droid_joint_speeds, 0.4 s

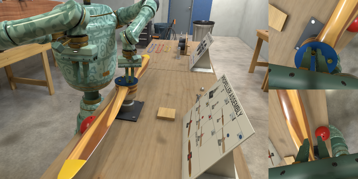R joints 99 75 -79 113 -130 131 61, 389 -380 1167, 0 0 -100, -93 -36 0, 21. L joints 116 -7 -117 91 -86 72 15, 379 -81 1056, 1 0 -100, -78 -63 0, 12. Torso joints 409. Base. Camera 885 -787 1433, -50 74 -44, 83 56 0

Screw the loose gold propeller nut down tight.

[0.00, 0.00, 0.00, 0.00, 0.00, 0.00, 0.00, 0.81, -0.04, 0.02, 0.03, -0.01, -0.05, 0.05, -2.26, 0.94, 0.000, 0.000, 0.000, 0.000]
